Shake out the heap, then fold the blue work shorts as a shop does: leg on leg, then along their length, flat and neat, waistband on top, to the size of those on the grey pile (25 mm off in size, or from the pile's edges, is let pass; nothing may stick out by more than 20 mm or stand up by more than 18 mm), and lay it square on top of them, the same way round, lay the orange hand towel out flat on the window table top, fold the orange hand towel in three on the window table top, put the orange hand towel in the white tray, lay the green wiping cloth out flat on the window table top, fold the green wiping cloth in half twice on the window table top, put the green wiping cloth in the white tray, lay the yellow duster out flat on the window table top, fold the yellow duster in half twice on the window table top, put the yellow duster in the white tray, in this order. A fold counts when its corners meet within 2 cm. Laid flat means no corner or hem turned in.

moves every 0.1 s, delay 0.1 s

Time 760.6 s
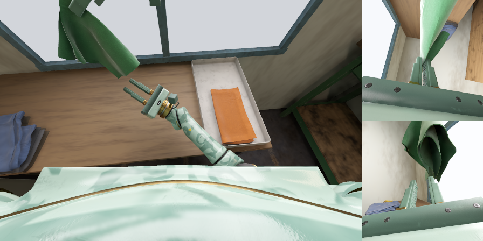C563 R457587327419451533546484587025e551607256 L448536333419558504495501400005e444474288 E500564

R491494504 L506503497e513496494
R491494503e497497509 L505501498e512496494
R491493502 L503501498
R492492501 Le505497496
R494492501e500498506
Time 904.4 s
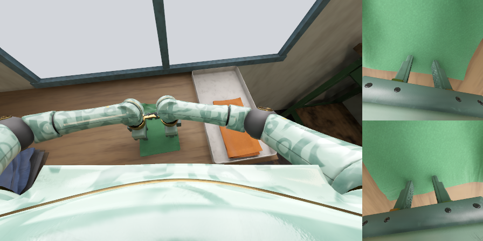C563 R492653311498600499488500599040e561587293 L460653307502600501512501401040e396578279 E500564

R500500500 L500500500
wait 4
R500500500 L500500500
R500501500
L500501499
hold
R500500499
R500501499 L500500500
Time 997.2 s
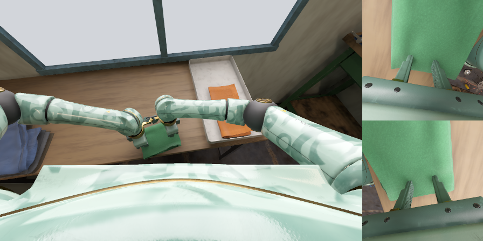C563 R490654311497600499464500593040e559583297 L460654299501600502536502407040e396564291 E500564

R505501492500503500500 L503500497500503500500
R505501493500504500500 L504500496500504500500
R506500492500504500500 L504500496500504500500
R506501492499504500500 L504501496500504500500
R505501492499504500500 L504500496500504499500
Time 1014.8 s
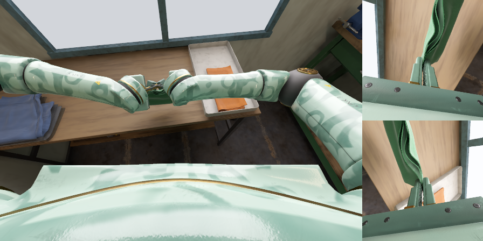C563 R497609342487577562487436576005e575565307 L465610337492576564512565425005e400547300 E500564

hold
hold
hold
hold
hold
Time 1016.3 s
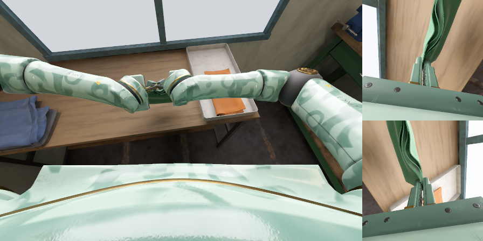C563 R498609342487577562487436576005e576565307 L465610337492576564512565425005e401547300 E500564

B523491497
B525491497
B527490497
B528489497
B528489497
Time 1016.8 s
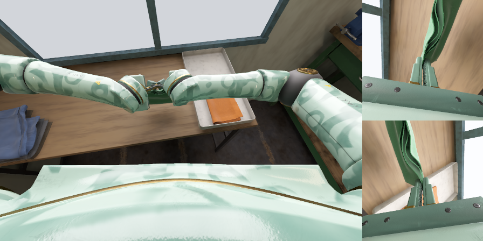C563 R497609342487577562487436576005e576565307 L465610337492576564512565425005e401547300 E500564

B528489496
B529489496
B529489496
B529489497
B528489497
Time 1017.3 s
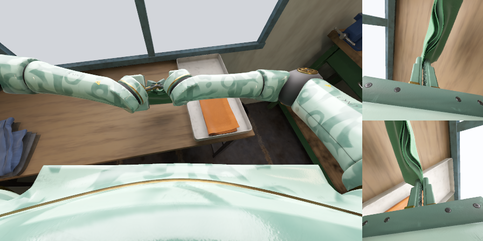C563 R497609342487577562487436576005e575565307 L465610337492576564512565425005e401547300 E500564

B527490497
B526491497
B524491497
B523491497
L500499499 B521492497
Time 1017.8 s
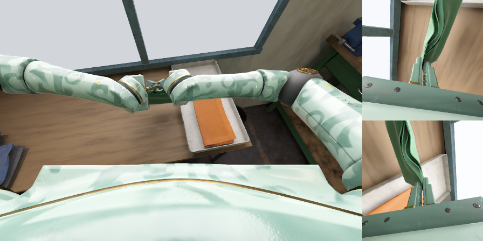C563 R497609342487577562487436576005e576565307 L465610337492576564512565425005e401547300 E500564

B518493498
B516494498
B514495498
B511496499
B508496499
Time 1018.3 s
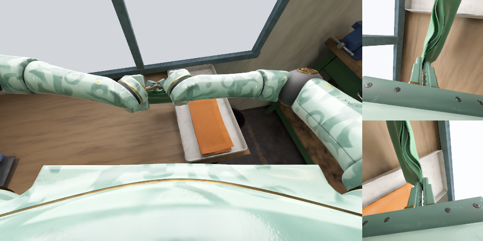C563 R497609342487577562487436576005e575565307 L465610337492576564512565425005e400547300 E500564

B506498499
hold
hold
hold
hold
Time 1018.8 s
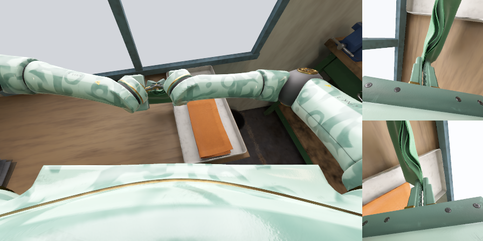C563 R497609342487577562487436576005e576565307 L465610337492576564512565425005e401547300 E500564

hold
hold
hold
hold
hold
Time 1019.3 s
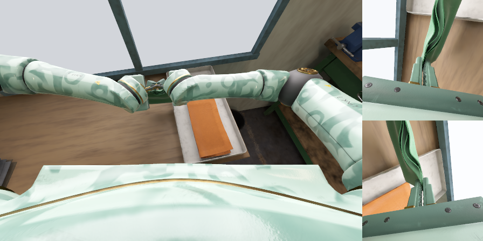C563 R497609342487577562487436576005e575565307 L465610337492576564512565425005e400547300 E500564

hold
hold
hold
hold
hold
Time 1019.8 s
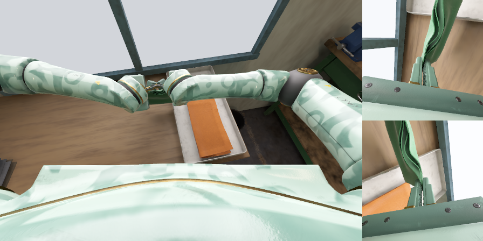C563 R497609342487577562487436576005e575565307 L465610337492576564512565425005e400547300 E500564

hold
hold
hold
R504500505 L505499504
R509500512 L510500510
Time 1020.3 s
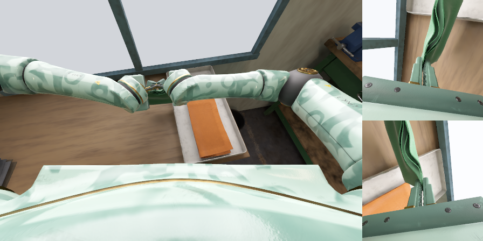C563 R497609342487577562487436576005e575565307 L465610337492576564512565425005e400547300 E500564

R515499519500499500500 L516501518501499500500
R519499523501499500500 L521501523
R521500525501499501500 L523499525501499500500
R522500525501499501500 L522498524
R522498525 L521498523501499500500
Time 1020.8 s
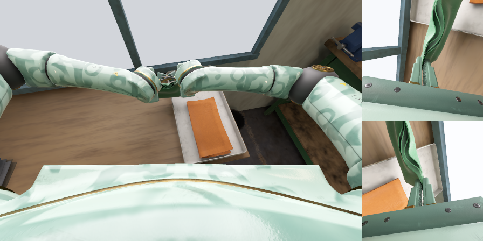C563 R505609352486576563486436575005e583563306 L474610347490576565513565425005e410548305 E500564

R522498525501499500500 L520498523
R521498526501499500500 L520499523501499500500
R520497527501499500500 L520500524
R520498526501499501500 L520499525501499500500
R521499524 L521498525
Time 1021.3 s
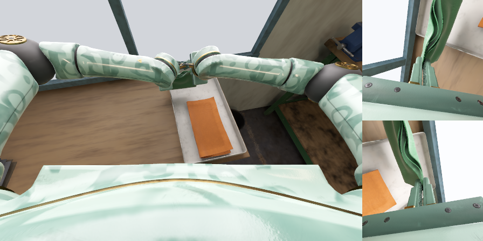C563 R516609367485576564485435574005e590559305 L485610360489575565514566426005e423549310 E500564

R522499524501499500500 L522498524502500500500
R522500525501499500500 L521499523502500500500e528499504
R519503526501499500500 L517502524502499500500
R515507527502499500500 L514505527
R512509528 L511509528502500500500
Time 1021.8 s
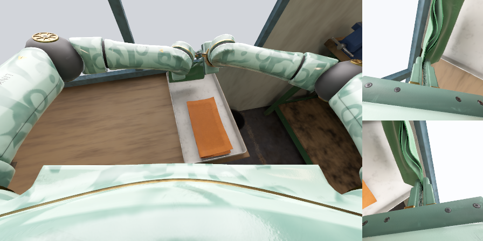C563 R528610381483575564484433573005e594557304 L495610374487573567515568428005e437549312 E500564

R509510528502500501500 L509511529503501500500
R508510528503500501500e487501505 L509512529503501500500
R508511528 L510511529
R507510523502500500500 L508509524502500500500
R505508516 L505507517
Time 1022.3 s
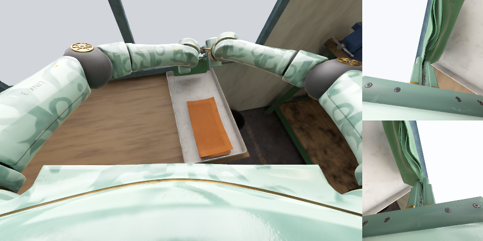C563 R533615396482572567484431570005e588558307 L501616389487571569515570430005e453554310 E500564

R502504508 L502504509502501500500
R500500502501500500500
hold
hold
hold
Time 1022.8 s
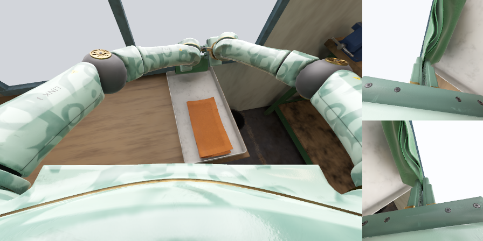C563 R534617401482571568484429569005e584559307 L502618394487570570514572432005e459556309 E500564

hold
hold
hold
hold
hold
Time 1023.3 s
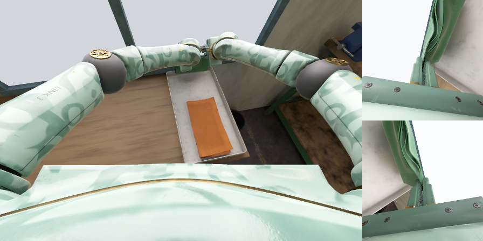C563 R534617401482571568484429569005e584559307 L502618394487570570514572432005e459556309 E500564

hold
hold
hold
hold
R499500499 L500500499
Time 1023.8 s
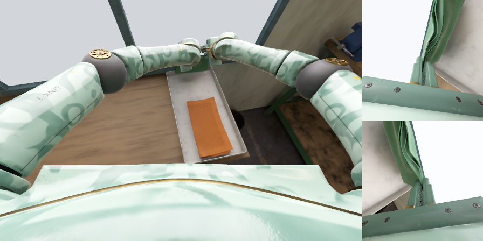C563 R534617401482571568484429569005e584559307 L502618394487570570514572432005e459556309 E500564

R499502498 L500503498
R499504497 L499505497
R499505497 L499506497
R499505497501500500500 L499505497501500501500
R500504497 L500505497
